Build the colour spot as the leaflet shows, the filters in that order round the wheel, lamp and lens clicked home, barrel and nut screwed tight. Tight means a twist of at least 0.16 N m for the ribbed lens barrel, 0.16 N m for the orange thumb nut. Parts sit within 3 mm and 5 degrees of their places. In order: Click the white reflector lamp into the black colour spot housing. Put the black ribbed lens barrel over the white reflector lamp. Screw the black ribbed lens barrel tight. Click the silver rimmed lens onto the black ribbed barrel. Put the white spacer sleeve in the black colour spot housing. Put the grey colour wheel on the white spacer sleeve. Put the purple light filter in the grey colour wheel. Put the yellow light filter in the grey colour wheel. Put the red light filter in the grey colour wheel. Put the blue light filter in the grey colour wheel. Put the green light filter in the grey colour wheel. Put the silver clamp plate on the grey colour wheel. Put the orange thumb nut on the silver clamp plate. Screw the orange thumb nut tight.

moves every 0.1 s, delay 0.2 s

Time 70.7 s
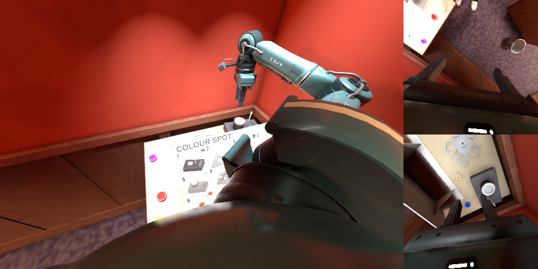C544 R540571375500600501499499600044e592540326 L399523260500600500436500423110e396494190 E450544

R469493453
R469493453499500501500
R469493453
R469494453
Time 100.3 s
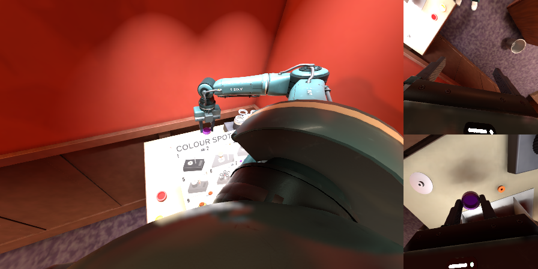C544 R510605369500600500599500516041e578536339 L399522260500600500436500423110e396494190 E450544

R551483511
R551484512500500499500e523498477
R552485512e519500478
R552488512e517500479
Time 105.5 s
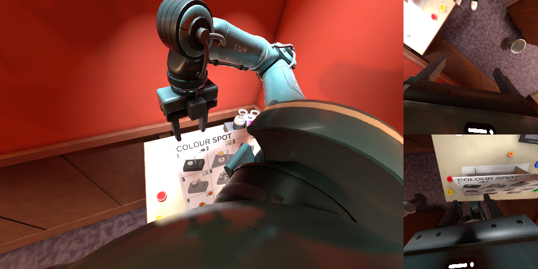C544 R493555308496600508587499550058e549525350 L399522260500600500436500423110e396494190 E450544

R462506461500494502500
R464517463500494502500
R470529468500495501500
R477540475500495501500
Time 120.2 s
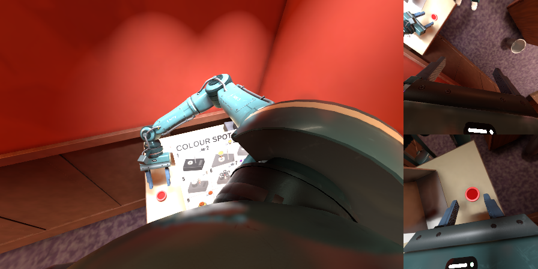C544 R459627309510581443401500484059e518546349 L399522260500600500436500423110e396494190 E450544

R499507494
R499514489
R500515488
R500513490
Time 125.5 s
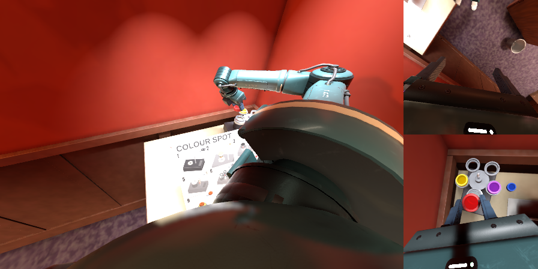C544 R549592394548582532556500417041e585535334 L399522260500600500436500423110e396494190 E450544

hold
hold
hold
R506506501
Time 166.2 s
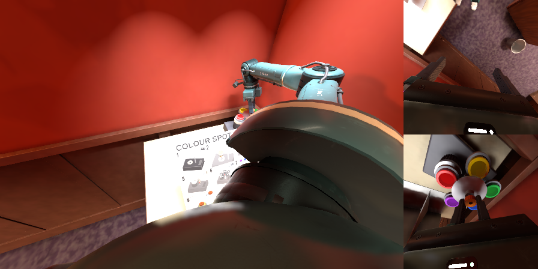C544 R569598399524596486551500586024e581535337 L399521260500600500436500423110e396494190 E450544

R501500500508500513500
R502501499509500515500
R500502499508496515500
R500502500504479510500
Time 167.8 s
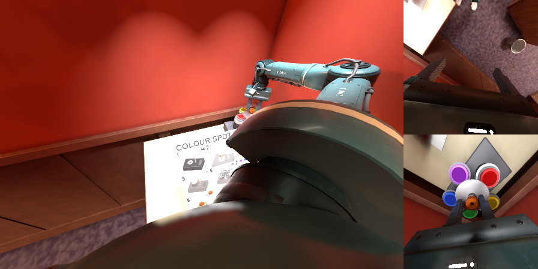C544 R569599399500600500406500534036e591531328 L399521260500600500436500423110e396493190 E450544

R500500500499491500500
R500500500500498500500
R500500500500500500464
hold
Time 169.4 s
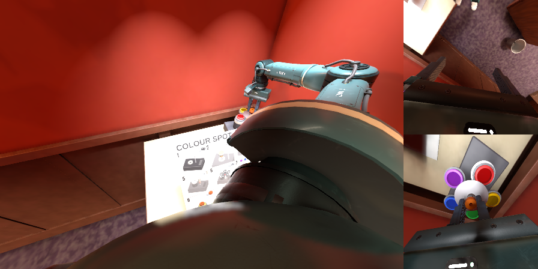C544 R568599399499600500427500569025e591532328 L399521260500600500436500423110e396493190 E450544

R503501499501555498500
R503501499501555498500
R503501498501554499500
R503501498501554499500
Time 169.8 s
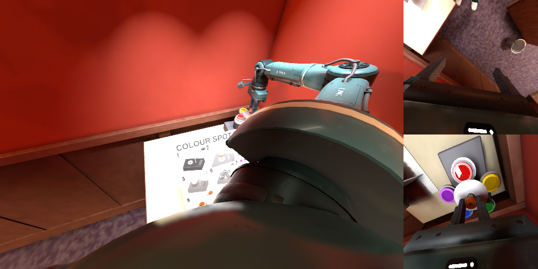C544 R568599399499600500500500600025e591531328 L399521260500600500436500423110e396493190 E450544

R503501498501554498500e502503499
R503501498501554498500
R503501497501554499500
R503501497501554498500
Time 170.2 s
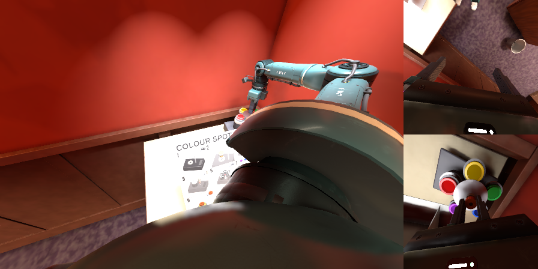C544 R568599399499600500573501569024e591531328 L399521260500600500436500423110e396493190 E450544

R502501497501554498500
R502501497500554498500
R502501497500554499500
R502501497500554499500
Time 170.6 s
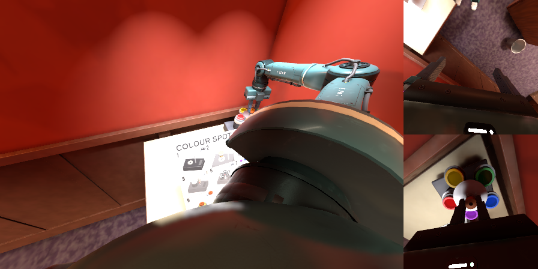C544 R568599399499600501600501495024e591531328 L399521260500600500436500423110e396493190 E450544

R501501497500554499500
R501501497501554499500e502502499
R501501497501554499500
R501501497500554499500
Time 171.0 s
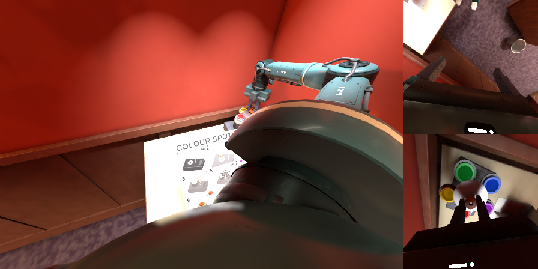C544 R569599399499600500565501424024e591530328 L399521260500600500436500423110e396493190 E450544

R501500498500554499500
R501500498501554499500
R501500498501554499500
R501500498501554499500
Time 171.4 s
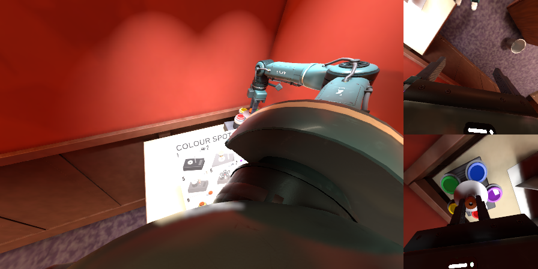C544 R569599399499600500489500401024e591531328 L399521260500600500436500423110e396493190 E450544

R501500499501551499500
R501500499501532499500
hold
hold
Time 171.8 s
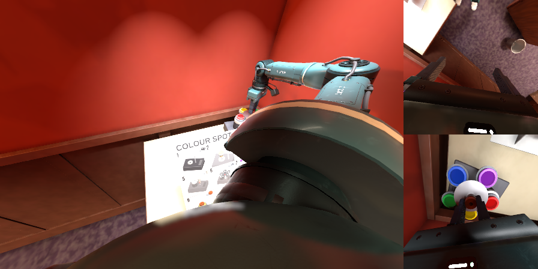C544 R569599399499600500424499435024e591530328 L399521260500600500436500423110e396493190 E450544

hold
R501500499500501499514
R501500499500501499512
hold
hold
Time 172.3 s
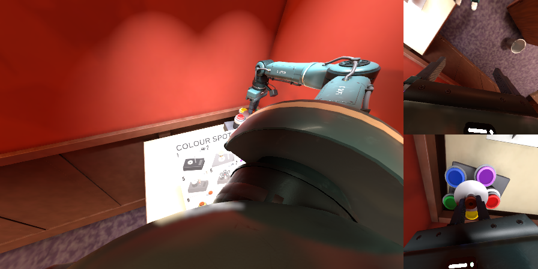C544 R569599399499600500422499438028e591530328 L399521260500600500436500423110e396493190 E450544

R500500500500488500500
R500500500500466500500e502503499
R500500500499452500500
R499500500498448500500
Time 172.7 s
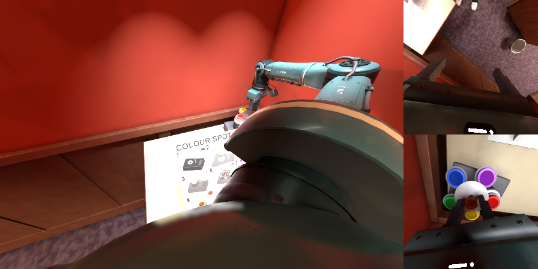C544 R569599399500600500426500433036e591530328 L399521260500600500436500423110e396493190 E450544

R499501500498447500500
R499500500499447501500
R500500500499447501500
R500500500499447500500
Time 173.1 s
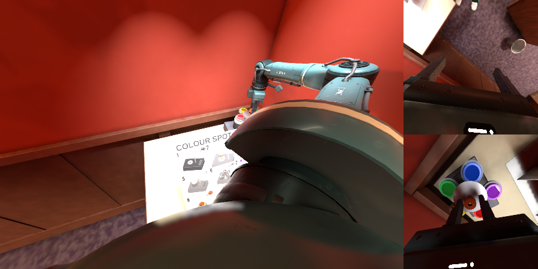C544 R569599399500600500493500400036e591530328 L399521260500600500436500423110e396493190 E450544

R500500501499447500500e501503500
R500500500498447501500
R500500500498447501500
R500500500499447500500
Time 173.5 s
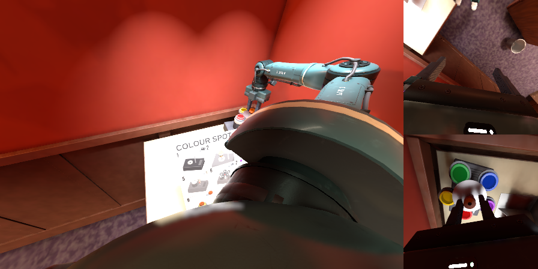C544 R569599399500600500568500426036e591531328 L399521260500600500436500423110e396493190 E450544

R500500501499447500500
R500500500499447501500
R500500500499447501500
R500500500499447500500
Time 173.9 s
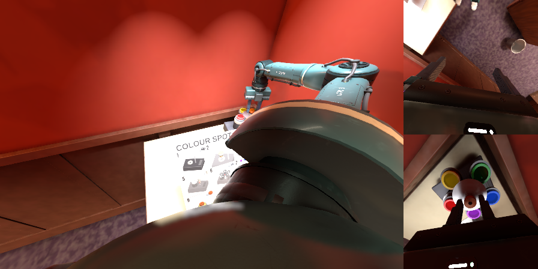C544 R569599399500600500600500498036e591531328 L399521260500600500436500423110e396494190 E450544

R500500500498447500500e501505500
R500500500498447501500
R500500500499447501500
R501500500499447500500
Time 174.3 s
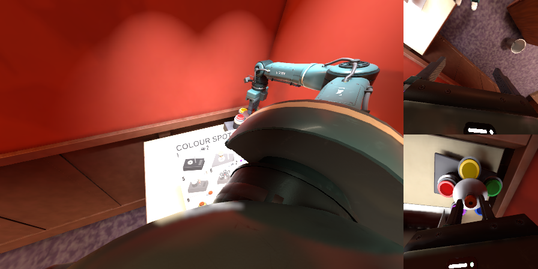C544 R569599399500600500570500571036e591531328 L399521260500600500436500423110e396494190 E450544

R500500500499447500500
R499500500498447501500
R500500500498447501500
R500500500499447500500
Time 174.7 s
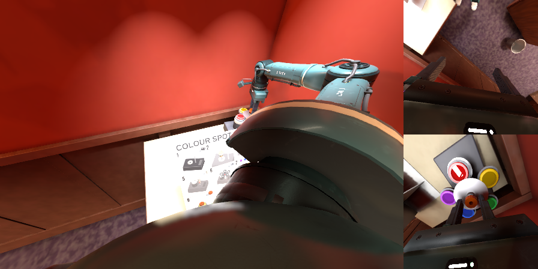C544 R569599399500600500497500600036e591531328 L399521260500600500436500423110e396493190 E450544

R500500500499447500500
R500500500499447500500
R500500500498447501500e500502501
R500500500498447501500
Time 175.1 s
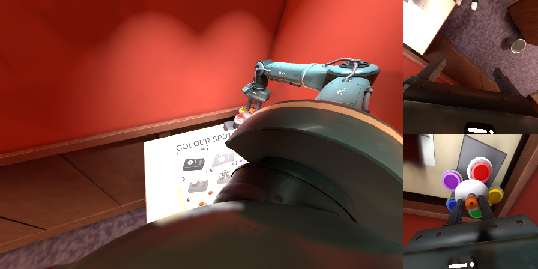C544 R569599399500600500425500567036e591531328 L399521260500600500436500423110e396493190 E450544

R500500500499459500500
R500500500500480500500
R500500500500495500500
hold
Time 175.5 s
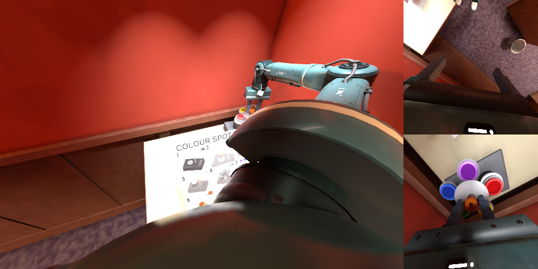C544 R569599399500600500400500499036e591531328 L399521260500600500436500423110e396493190 E450544

R500500500500501500464
hold
R500500500500500500500
hold
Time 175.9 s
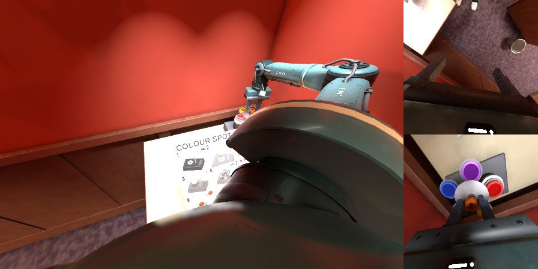C544 R569599399500600500400500495036e591531328 L399521260500600500436500423110e396494190 E450544

hold
hold
R501500500500512500500
R501500500501534499500
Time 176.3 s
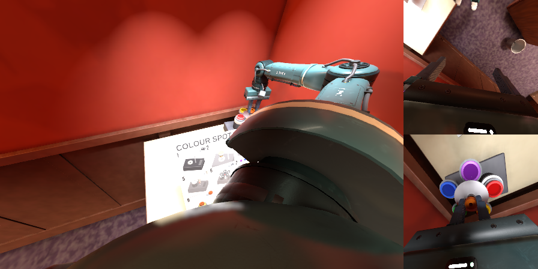C544 R568599399500600500400500495025e591531328 L399521260500600500436500423110e396494190 E450544

R501500500501548499500
R501500500501553499500e501503500
R501500500502553499500
R502500500502553499500
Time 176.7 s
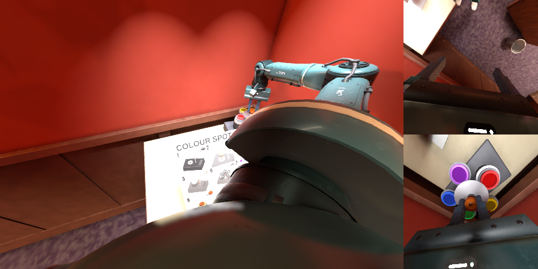C544 R568599399500600500411500546025e591531328 L399521260500600500436500423110e396494190 E450544

R502500500501554499500
R502500500501554499500
R502500499501553499500
R502500499501553499500
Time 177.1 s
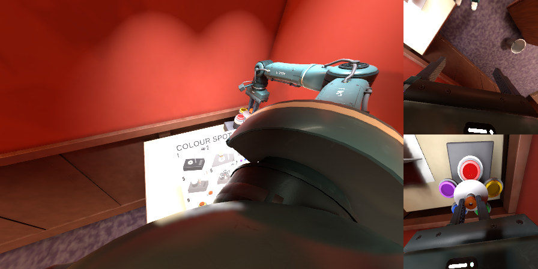C544 R568599399500600500473500596025e591531328 L399521260500600500436500423110e396493190 E450544

R502500499501554499500
R502500498501554499500e501501500
R502500498502553499500
R501500498502553499500
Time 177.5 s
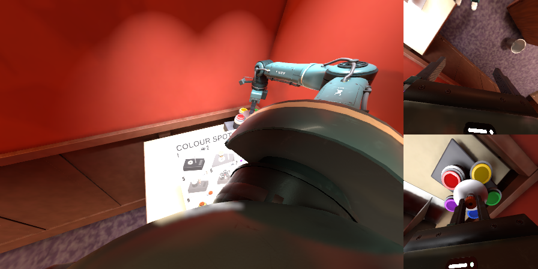C544 R568599399499600500551501586024e590531329 L399521260500600500436500423110e396493190 E450544

R501500498501553499500
R501500498501553498500
R501500498501554498500e501502500
R501500498501554498500
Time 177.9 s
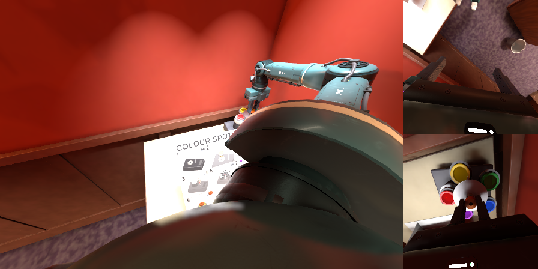C544 R568599399499600500597501522024e591531328 L399521260500600500436500423110e396493190 E450544

R501500498501553499500
R501500498501553499500
R501500498501553499500
R501500498501553499500
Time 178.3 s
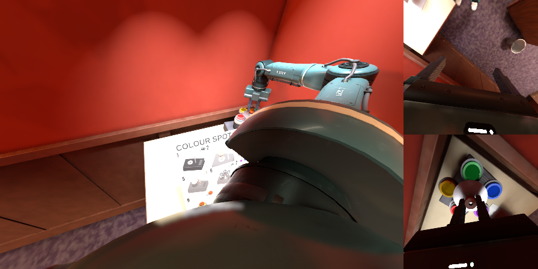C544 R568599399499600500588501453024e591531328 L399521260500600500436500423110e396493190 E450544

R501500498501553499500
R500500498501554499500e501502500
R500500498501554499500
R500500499501553499500
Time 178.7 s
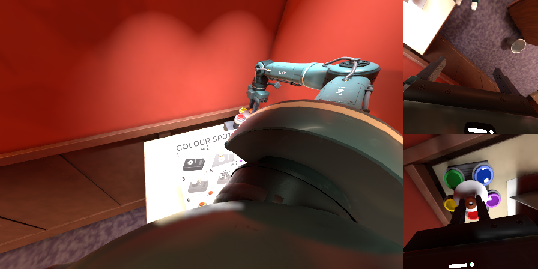C544 R569599399499600500517501401024e591530328 L399521260500600500436500423110e396493190 E450544

R500500499501553499500
R500500499501553499500
R501500499501541499500
R501500499501520500500
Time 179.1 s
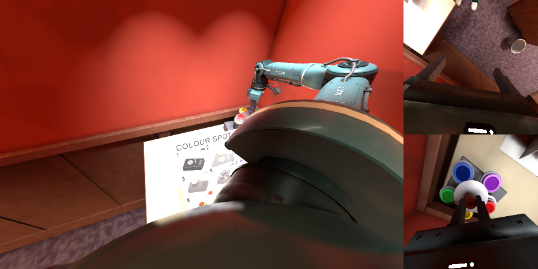C544 R569599399500600500440500420024e590530329 L399521260500600500436500423110e396493190 E450544

hold
hold
R501500499501499499515
R501500499501499499512
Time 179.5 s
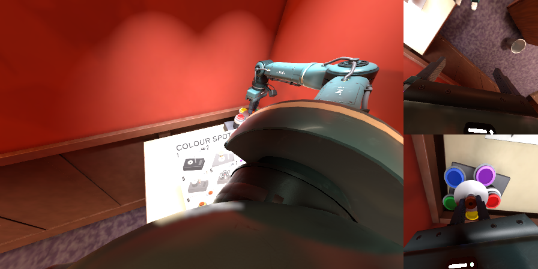C544 R569599399499600500420499440024e590530329 L399521260500600500436500423110e396493190 E450544

hold
R499500500500500500500
R499500500499496500500
R499500500499477500500
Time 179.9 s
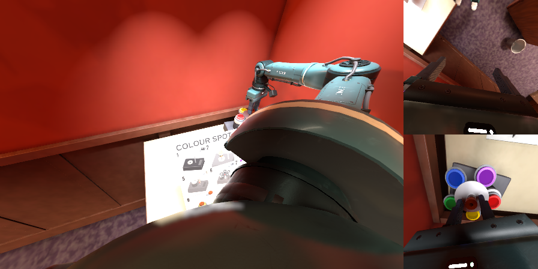C544 R569599399500600500420500440036e591530328 L399521260500600500436500423110e396493190 E450544

R500500500499457501500
R500500500499449501500e502503499
R500500501499447500500
R499500501499446500500
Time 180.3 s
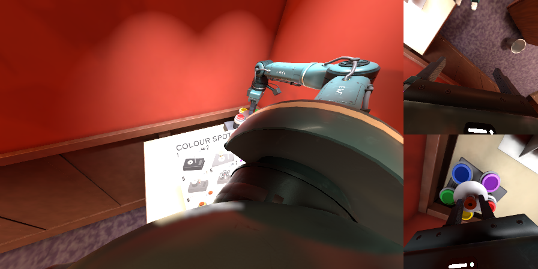C544 R569599399500600500445500416036e591530328 L399521260500600500436500423110e396493190 E450544

R500500500499447500500
R500500500498447501500
R500500500498447501500
R500500500499447500500
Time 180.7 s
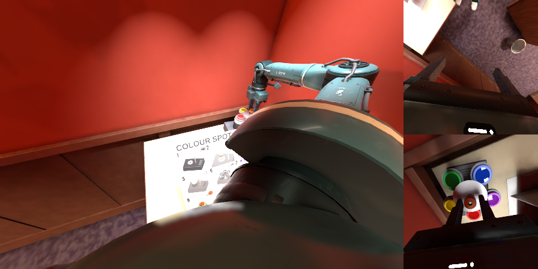C544 R569599399500600500532500405036e591531328 L399521260500600500436500423110e396494190 E450544

R500500500499446500500
R500500500499446501500e501502500
R500500500499447501500
R500500500499447500500
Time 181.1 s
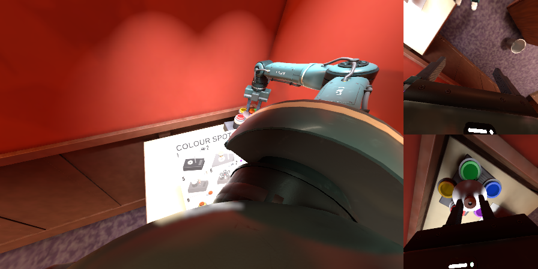C544 R569600399500600500591500459036e590530329 L399521260500600500436500423110e396494190 E450544

R500500500499447500500
R500500500498447500500
R500500500498447500500
R500500500499446501500e502503499
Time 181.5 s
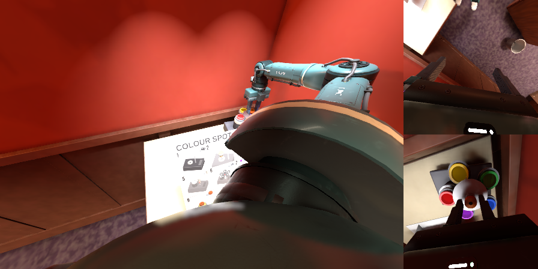C544 R568599399500600500593500538036e591531328 L399521260500600500436500423110e396493190 E450544

R500500500499446501500
R500500500498447500500
R500500500498447500500
R500500500499447501500
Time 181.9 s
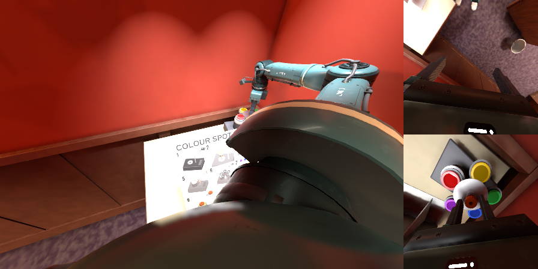C544 R568599399500600500536500593036e591531328 L399521260500600500436500423110e396493190 E450544

R500500500499447501500
R500500500499446500500
R500500500498446500500
R500500500498447500500e501503500
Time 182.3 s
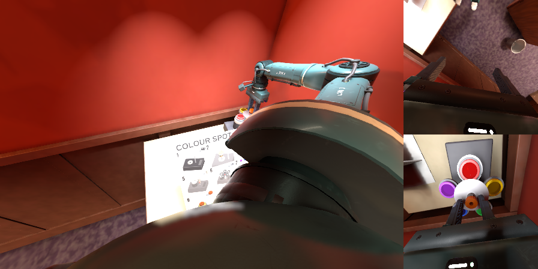C544 R568599399500600500457500590036e591531328 L399521260500600500436500423110e396493190 E450544

R500500500498447501500
R500500501499447501500
R500501500499450500500
R500500500499469500500
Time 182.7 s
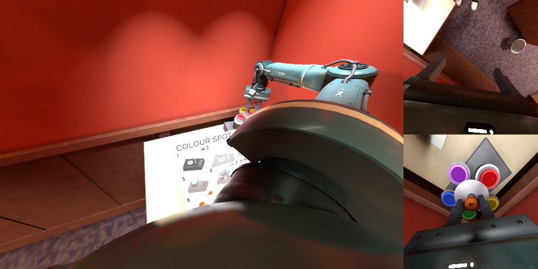C544 R568600399500600500405500531036e591532328 L399521260500600500436500423110e396494190 E450544

hold
R500500500500499500500
R500500500500500500464
hold
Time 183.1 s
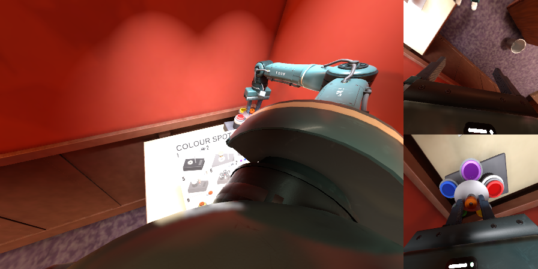C544 R569600399500600500400500493036e591531328 L399521260500600500436500423110e396494190 E450544

hold
hold
R500500500500504500500
R500500500501523500500
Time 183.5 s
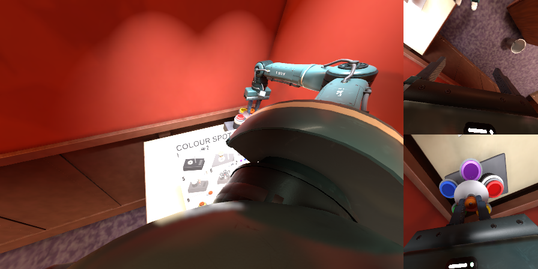C544 R568600399500600500400500493026e591531328 L399521260500600500436500423110e396494190 E450544

R500500500501542499500
R501500500501551499500
R501500500502553499500e501501500
R501500500502553499500
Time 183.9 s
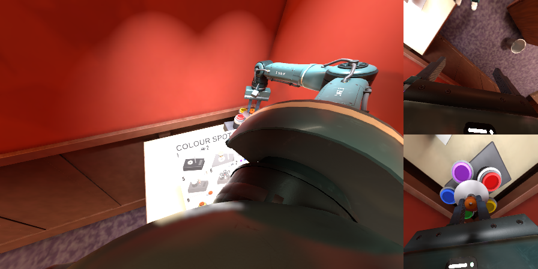C544 R568600399500600500407500536026e591531329 L399521260500600500436500423110e396494190 E450544

R501500500501553499500
R501500500501554499500
R501500500501554499500
R501500499501553499500e501502500
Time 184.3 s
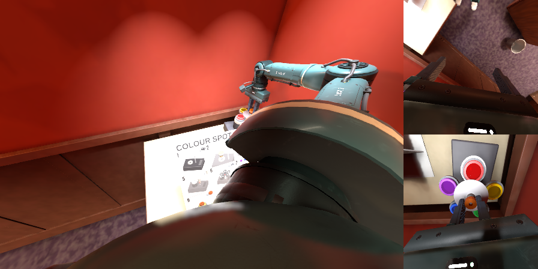C544 R568600399500600500462500592026e591531329 L399521260500600500436500423110e396494190 E450544

R501500499502553499500
R501500499502553499500
R501500499501554499500
R501500499501554499500
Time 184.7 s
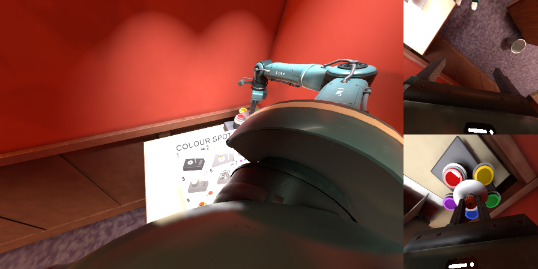C544 R568600399500600500531500595026e591531328 L399521260500600500436500423110e396493190 E450544

R501500499502553499500
R501500499502553499500
R500500499501553500500e502503499
R500500500501553499500
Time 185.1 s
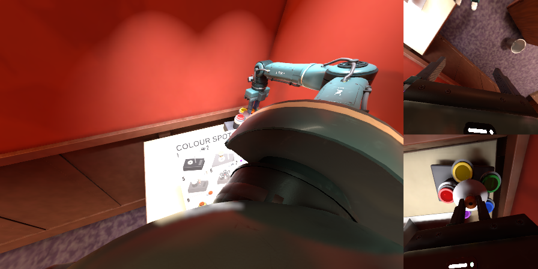C544 R568600399500600500594500533025e590531329 L399521260500600500436500423110e396493190 E450544

R500500500502553499500
R501500500502553499500
R501500500501554499500
R501500500501554499500
